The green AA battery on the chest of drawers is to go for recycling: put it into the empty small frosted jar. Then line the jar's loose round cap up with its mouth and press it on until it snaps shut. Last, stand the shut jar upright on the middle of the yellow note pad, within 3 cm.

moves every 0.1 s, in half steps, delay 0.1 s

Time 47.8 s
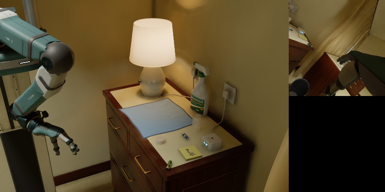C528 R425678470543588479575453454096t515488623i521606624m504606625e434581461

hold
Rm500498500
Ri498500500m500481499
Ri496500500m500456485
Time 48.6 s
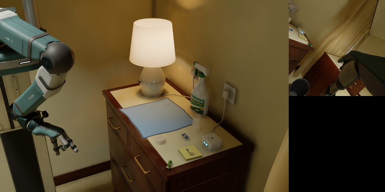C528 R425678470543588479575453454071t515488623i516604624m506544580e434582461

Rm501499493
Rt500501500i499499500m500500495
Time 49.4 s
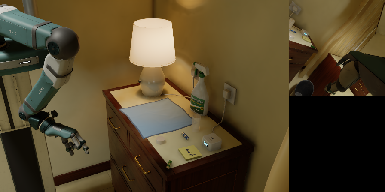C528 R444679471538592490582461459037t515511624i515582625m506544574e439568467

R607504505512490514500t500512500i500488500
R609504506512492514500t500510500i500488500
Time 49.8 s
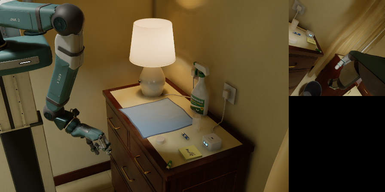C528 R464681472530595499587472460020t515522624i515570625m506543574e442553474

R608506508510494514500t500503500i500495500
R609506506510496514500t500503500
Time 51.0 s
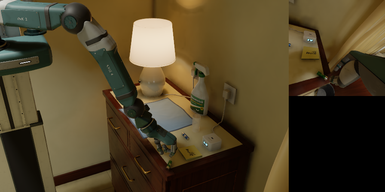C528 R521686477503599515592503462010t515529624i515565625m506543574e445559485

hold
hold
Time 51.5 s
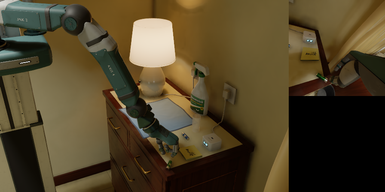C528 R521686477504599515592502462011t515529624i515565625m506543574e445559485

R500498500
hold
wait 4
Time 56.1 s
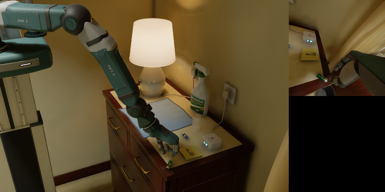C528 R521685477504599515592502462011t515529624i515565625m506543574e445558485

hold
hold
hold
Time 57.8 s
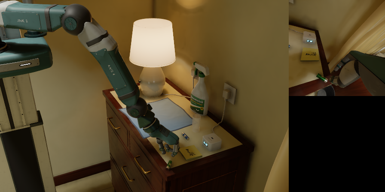C528 R521686477504599515592502462011t515529624i515565625m506543574e445559485

R498542500e500542500
R500550500e500550500
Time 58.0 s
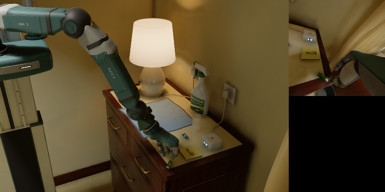C528 R521691477504599515592502462011t515529624i515565625m506543574e445564485

R500552500e500552500
R498548500e500548500
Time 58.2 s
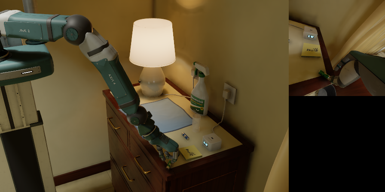C528 R521697477504599515592503462011t515529624i515565625m506543574e445570485

R500536500e498538498
R500518500e498520500
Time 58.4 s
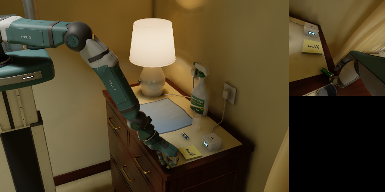C528 R521701477504599515592502462011t515529624i515565625m506543574e445574485

hold
hold
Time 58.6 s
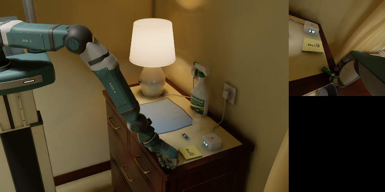C528 R521701477504599515592502462011t515529624i515565625m506543574e445575485

hold
hold
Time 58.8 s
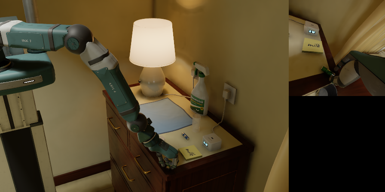C528 R521702477504599515592502462011t515529624i515565625m506543574e445575485

hold
R500502500
R500504500
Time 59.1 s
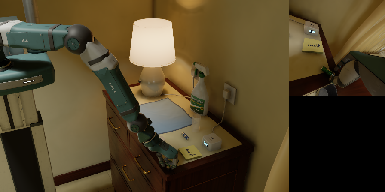C528 R521702477504599515592502462011t515529624i515565625m506543574e445575485

R500506500
R500506500
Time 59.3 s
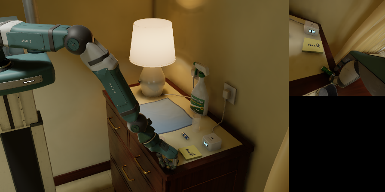C528 R521702477504599515592502462011t515529624i515565625m506543574e445575485

R498506500
R498506498
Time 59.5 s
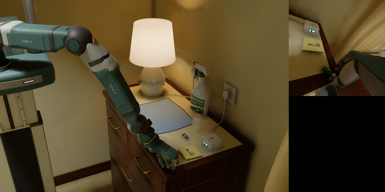C528 R521703477504599515592502462011t515529624i515565625m506543574e445576485

R500506498
R500504500
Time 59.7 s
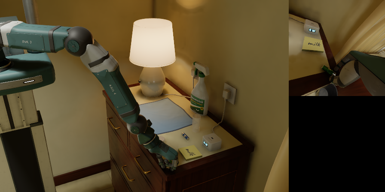C528 R521704477504599515592502462011t515529624i515565625m506543574e445577485

R500504500
R500506500
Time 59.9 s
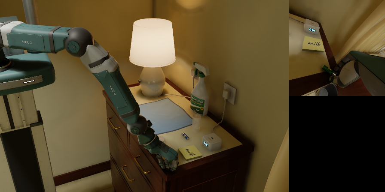C528 R521704477504599515592502462010t515529624i515564625m506543574e445577485

hold
R500500500
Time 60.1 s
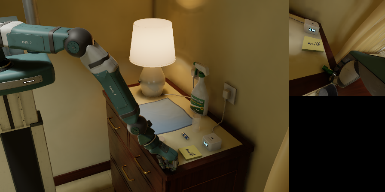C528 R522704477504599515592502462010t515529624i515564625m506543574e445577485

Ri500502501
R498500500500500500500
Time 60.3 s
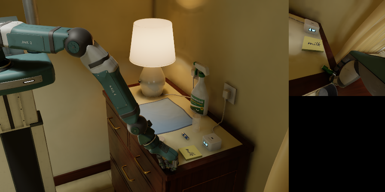C528 R522704477504599515592502462010t515529624i515564625m506543574e445577485

hold
Ri499502500
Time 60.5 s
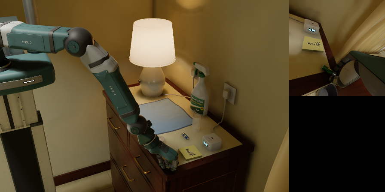C528 R521704477504599515592502462011t515528624i515565625m506543574e445577485

hold
Rt500505500i500495500
R500502500i500495500
Ri501495500
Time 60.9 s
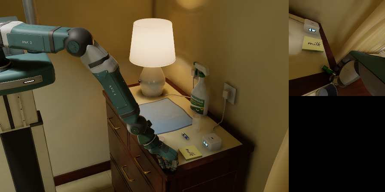C528 R521704477504599515592502462006t515532624i515563626m506543574e445577485

Rt500504500i501494500
Rt500504500i501494500
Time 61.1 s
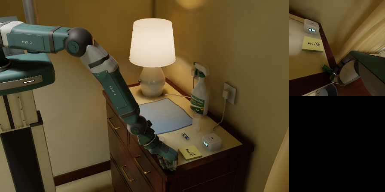C528 R521704477504599515592502462004t515533624i516561626m506543574e445577485

Rt499500500i500498499
R498504502t500503499i500495498m500500498
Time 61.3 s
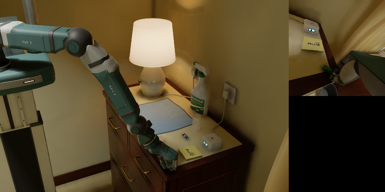C528 R521704477504599515592502462004t515533625i516559626m506544574e445577485

Rm500500497
Rt501506499i501495499m500500497
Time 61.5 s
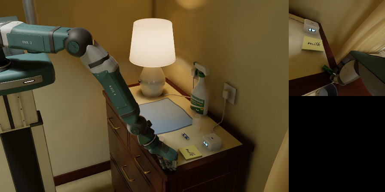C528 R521704477504599515592502462003t515533624i516559625m506544573e445577485

Rm500500497
Rm500500497
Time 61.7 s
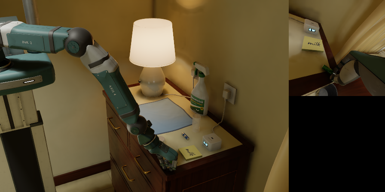C528 R521704477504599515592502462003t515534625i516559626m506544571e445577485

Rm500500497
hold
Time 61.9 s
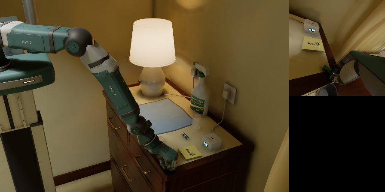C528 R521704477504599515592502462003t515534625i516559626m506544569e445577485

hold
R499486504496494497500
R501470506490488496500
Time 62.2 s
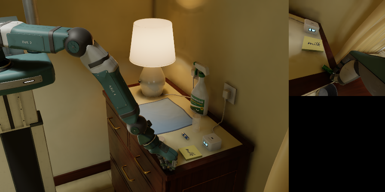C528 R521704477504599515593502462003t515534625i516559626m506544568e445576485

R505464509487482494500
R504464513483478491500
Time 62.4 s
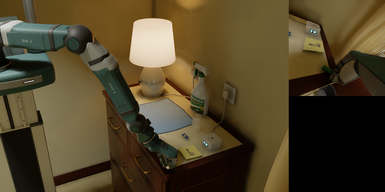C528 R522700477505599511595498467003t515534625i516559626m506544568e445572486

R505464517480474489500
R507462519478472488500
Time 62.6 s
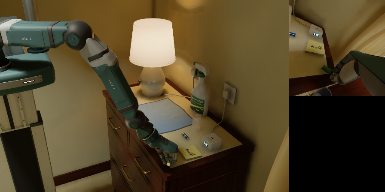C528 R522696478509600504597493476003t515534625i516559626m506544568e445569487

R507464521477474490500
R505464521475474490500
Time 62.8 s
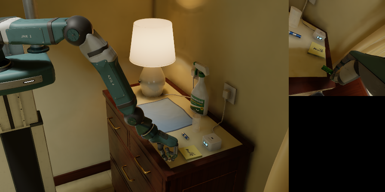C528 R523691481514599495598486490003t515534625i516559626m506544568e445566489

R505462519476474488500
R505464519476474488500
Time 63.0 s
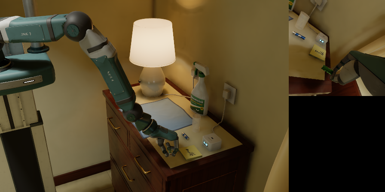C528 R524688482518598489598482499003t515534625i516559626m506544568e444563490

R507464519474476488500
R507464519474476488500
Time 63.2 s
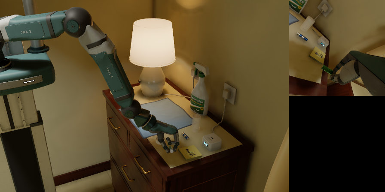C528 R525684484524595482597478510003t515534625i516559626m506544568e444560492

R506466523474476488500
R508470528474476488500
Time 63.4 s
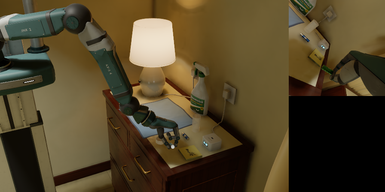C528 R526680485530592475595475521003t515534625i516559626m506544568e444558493

R514476537474476488500
R521486548474474488500
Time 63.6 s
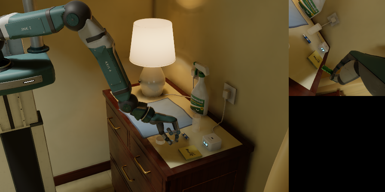C528 R527676488537587469591473532003t515534625i516559626m506544568e444557496

R527494559474474488500
R530498564476474486500
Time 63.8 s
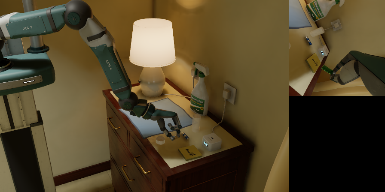C528 R530675494544582464586473544003t515534625i516559626m506544568e444559499

R532498566476476486500
R531500570476476486500
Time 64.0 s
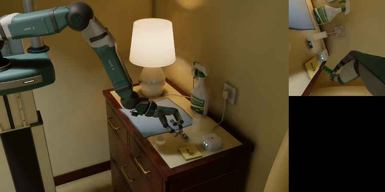C528 R534675501552576461580473554003t515534625i516559626m506544568e445562503

R533498570474476484500
R531500570474476484500
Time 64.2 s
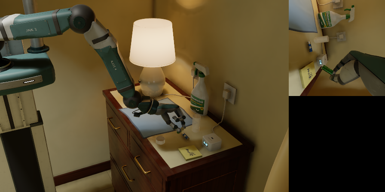C528 R538674508559570459573475563003t515534625i516559626m506544568e445565507

R531498570474478484500
R533498572475478482500
